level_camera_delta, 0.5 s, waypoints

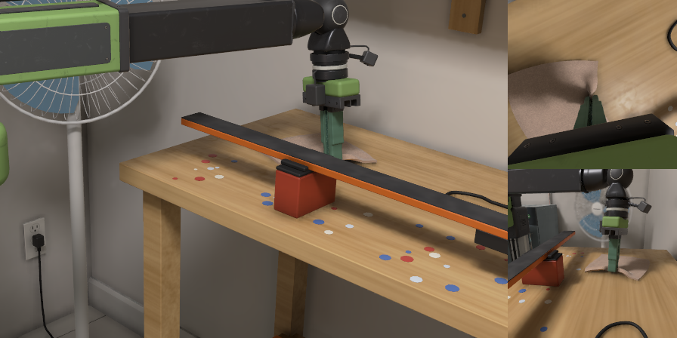R 167 543 1451, 10 99 -14, 54 -17 -83, 4. Camera 1401, 2 37 93, 100 -4 0

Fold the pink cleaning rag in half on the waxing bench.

R480460531459500472496
